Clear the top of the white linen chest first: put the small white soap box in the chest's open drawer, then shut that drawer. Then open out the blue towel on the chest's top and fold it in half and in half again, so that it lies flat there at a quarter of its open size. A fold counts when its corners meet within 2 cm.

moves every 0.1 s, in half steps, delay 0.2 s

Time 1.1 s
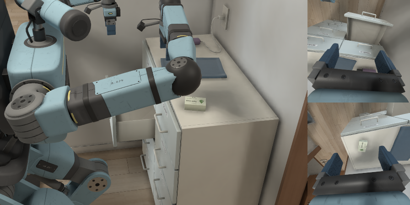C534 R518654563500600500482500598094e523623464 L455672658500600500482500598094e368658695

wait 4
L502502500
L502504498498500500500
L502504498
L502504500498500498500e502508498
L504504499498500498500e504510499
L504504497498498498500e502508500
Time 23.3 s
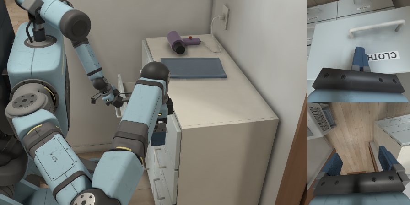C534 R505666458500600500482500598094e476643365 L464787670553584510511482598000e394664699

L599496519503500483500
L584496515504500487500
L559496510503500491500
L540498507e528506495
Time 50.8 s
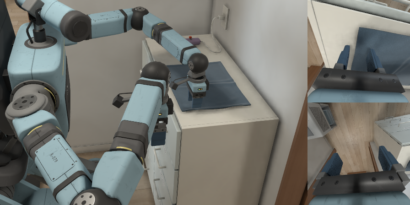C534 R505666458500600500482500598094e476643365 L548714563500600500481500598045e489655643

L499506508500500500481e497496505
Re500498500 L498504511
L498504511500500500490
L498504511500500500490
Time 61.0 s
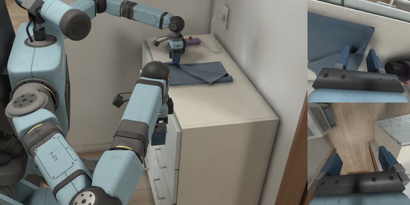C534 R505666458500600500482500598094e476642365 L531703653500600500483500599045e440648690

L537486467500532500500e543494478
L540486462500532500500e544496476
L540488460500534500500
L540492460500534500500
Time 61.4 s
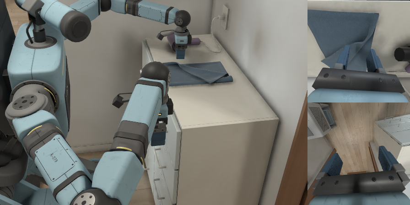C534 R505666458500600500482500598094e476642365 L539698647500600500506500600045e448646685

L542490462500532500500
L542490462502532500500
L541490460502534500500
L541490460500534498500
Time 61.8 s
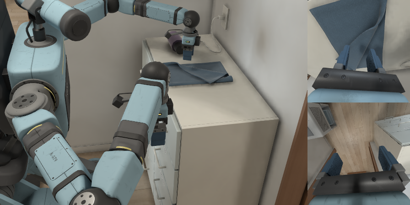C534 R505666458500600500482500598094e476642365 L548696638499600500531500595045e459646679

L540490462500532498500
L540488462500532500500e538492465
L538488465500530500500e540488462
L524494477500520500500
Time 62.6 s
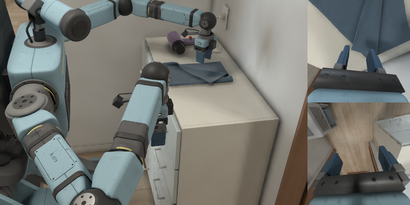C534 R505666458500600500482500598094e476642365 L561693625500600500564500577045e471644668

L498578500500514500500
L496590501500514500500
L496576501500512500500e500530500
L498558500e502520498
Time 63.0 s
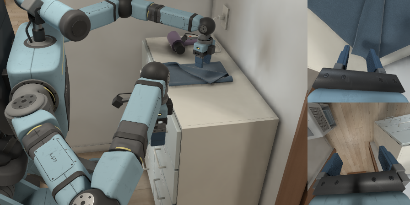C534 R505666458500600500482500598094e476642365 L561703626500600500569500573045e471651668

L500538500500502498491
L503520504
L505506507500500500482
L507500507
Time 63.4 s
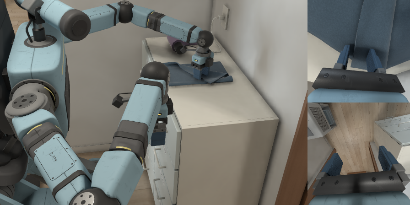C534 R505666458500600500482500598094e476642365 L561714625500600500572500570045e471654668

L507500507500500500490
L510500508
L509500506500500500491
L507500507
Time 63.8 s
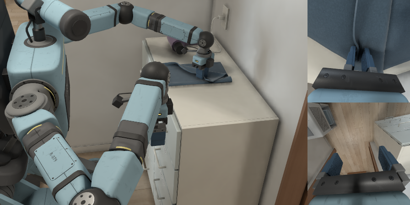C534 R505666458500600500482500598094e476642365 L562715627500600500572500570017e472654667

L507500507
hold
hold
L500502500500500500495
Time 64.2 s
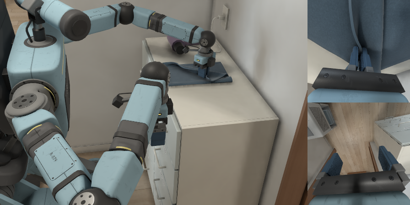C534 R505666458500600500482500598094e476642365 L564715629500600500572500570008e472655667

hold
L500498502500498500500
L499480506500490500500
L498460511500484500500
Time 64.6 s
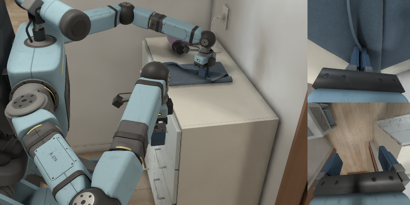C534 R505666458500600500482500598094e476642365 L564715629500600500572500570005e472655667

L496450511500480500500
L496454511500480500500
L497472509
hold
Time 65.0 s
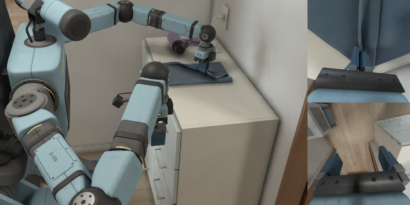C534 R505666458500600500482500598094e476642365 L563706631500600500562500578005e471651669

hold
hold
L500500500500498500500
Le502492498
L500498502500496500500
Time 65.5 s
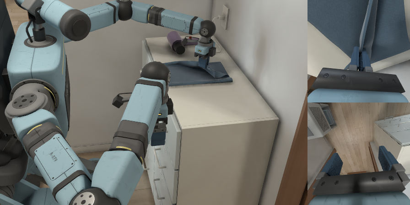C534 R505666458500600500482500598094e476642365 L563704632500600500560500580005e470650669

L503488514500484500500
L507478525500472500500
L508474531498466500500
L508476533500462500500
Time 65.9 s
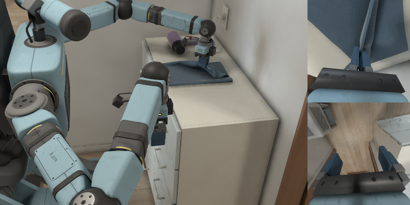C534 R505666458500600500482500598094e476642365 L564702634500600500553499585005e470649669

L508484535500462500500
L510492535500464500500
L510502535500464500500
L512510534500464500500e502498498
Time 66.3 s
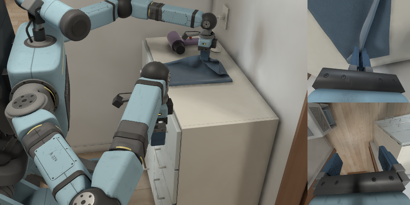C534 R505666458500600500482500598094e476642365 L566698641500600500528500596005e469648670

L514518534500464500500
L516522534502464500500
L516528534502464500500
L516528534500466500500
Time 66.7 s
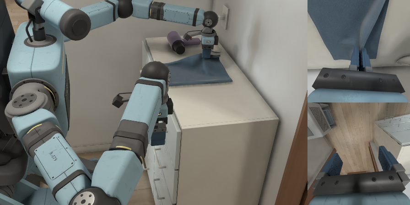C534 R505666458500600500482500598094e476642365 L568701649500600500500500600005e471649669

L514532534500474500500
L514536532500482500500
L517542527500490500500
L517544525500496500540
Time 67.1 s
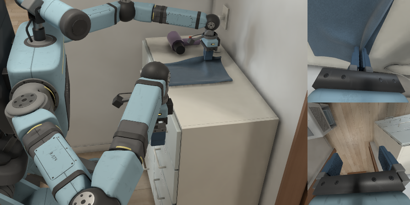C534 R505666458500600500482500598094e476642365 L572707656500600500478500598005e473653666

L509526517
hold
hold
hold
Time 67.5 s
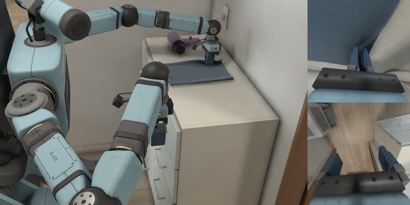C534 R505666458500600500482500598094e476642365 L574715661499600500475500597030e475656664

hold
hold
hold
L494456503e494472509
L487418504500504500500e484454521
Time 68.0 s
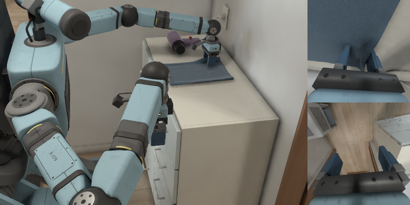C534 R505666458500600500482500598094e476642365 L574714661500600500475500597045e475656664

L477428498502514498500
L472464491502526500500
L471486487502534500500
L469494483502536500500
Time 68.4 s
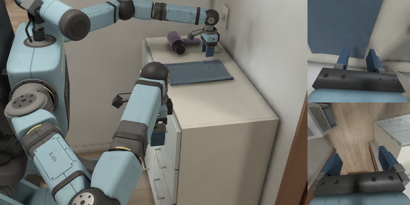C534 R505666458500600500482500598094e476642365 L570701660501600501486499599045e470649669

L466494480502534498500
L464494478502534498500
L464496478504536499500e470492524
L464498478504536499500e473488521
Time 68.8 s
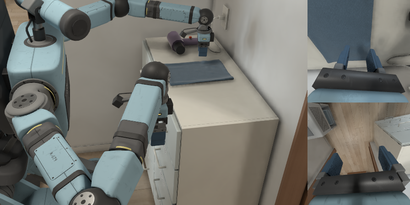C534 R505666458500600500482500598094e476642365 L562699656503600502513497599045e463648675

L464496478502536500500
L462494481502534500503
L462496481502534500500
L464498478502536498500
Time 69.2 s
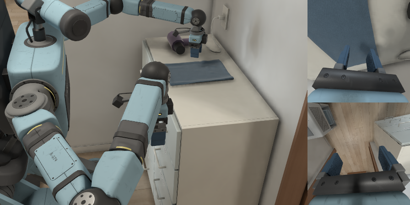C534 R505666458500600500482500598094e476642365 L554699651505600504539494592048e457647680

L464496478502536498500
L464496478502536500500
L464496478502534500500
L464498478502534500500e474494515
